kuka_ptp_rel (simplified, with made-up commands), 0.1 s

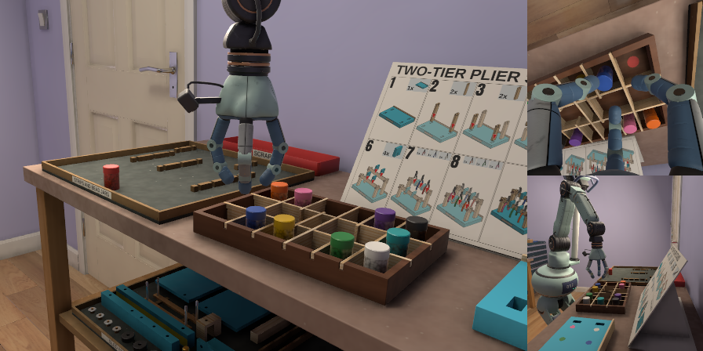R joints 17 14 115 4 42 -79, 391 -123 97, 0 -1 -100, 50 87 -1, 46, tips 0 -30 146, 27 16 146, -27 15 147. Torso joints 230. Base. Camera 84 -712 280, 48 84 -26, 87 -49 4

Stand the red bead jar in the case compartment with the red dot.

PTP_REL {A1 -2.46, A2 -1.40, A3 2.23, A4 -0.56, A5 -0.93, A6 2.82}
